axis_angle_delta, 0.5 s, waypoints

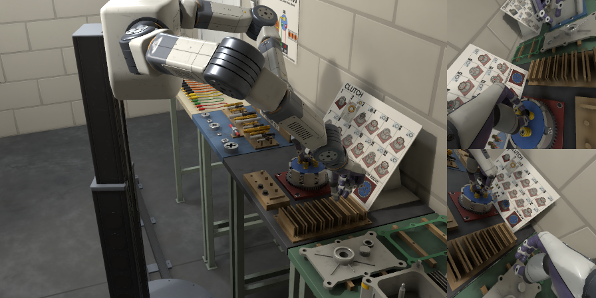R 567 -297 1021, 0 0 -100, 71 70 0, 10, tips 15 34 124, 23 59 125, 6 59 126, -10 40 66, -21 39 59. L 518 -6 978, 1 3 -100, -88 47 1, 2, tips 15 -35 124, 16 -60 126, 6 -45 64, -10 -41 57, -22 -41 51. Base. Camera 290 -1412 1746, -2 89 -46, 100 1 -2

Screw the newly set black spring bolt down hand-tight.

right position: 0.0 0.0 0.0; thumb: 0.1 0.0 0.0; ring: 0.0 0.0 0.0; little: 0.1 0.0 -0.1
left position: 0.1 -0.1 0.0; rotation: -0.01 -0.02 1.00 35.4; gripper: 1.1; thumb: 0.0 0.7 0.0; index: -0.1 -0.6 0.0; middle: 0.0 0.3 0.6; ring: 0.0 0.2 0.4; little: 0.0 0.2 0.5
